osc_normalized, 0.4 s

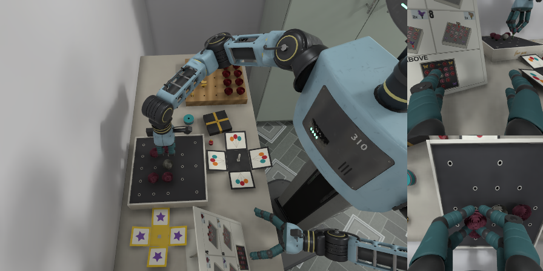R 438 -306 865, 0 0 -100, 34 94 0, 5, tips 19 -7 128, 19 13 130, -19 6 128, -19 -11 130. L 275 63 815, 80 -54 -26, -56 -83 0, 112, tips 19 66 131, 19 -66 131, -19 -66 131, -19 66 131. Base. Camera 483 142 1642, -20 -49 -85, -92 39 -1

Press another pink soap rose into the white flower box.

[-0.002, 0.003, -0.039, 0.000, 0.000, 0.000, 1.00, 0.000, 0.000, 0.000, 0.000, 0.000, 0.000, 0.000, 0.000, 0.000, 0.000, 0.000, 0.000, 0.000, 0.000, 0.000, 0.000, 0.000, 0.000, -1.00, 0.000, 0.000, 0.000, 0.000, 0.000, 0.000, 0.000, 0.000, 0.000, 0.000, 0.000, 0.000, 0.000, 0.000, 0.000]
